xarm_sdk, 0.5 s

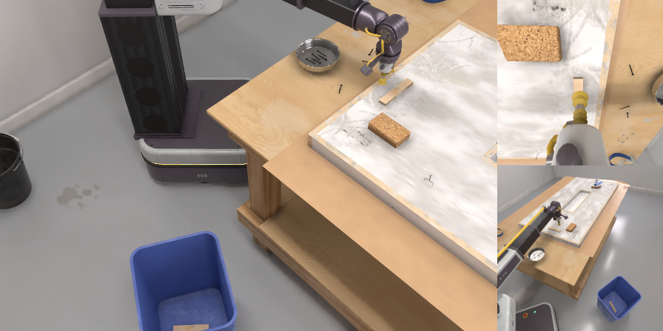R 664 -541 955, -1 0 -100, -85 53 0, 40. Camera 378 -1790 2151, -6 61 -79, 100 4 -5
arm.set_servo_cartesian([663.7, -541.5, 955.4, 179.7, -0.3, -121.8])
arm.set_gripper_position(850)

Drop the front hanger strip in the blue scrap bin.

arm.set_servo_cartesian([721.3, -489.5, 910.2, 179.9, 0.3, -121.1])
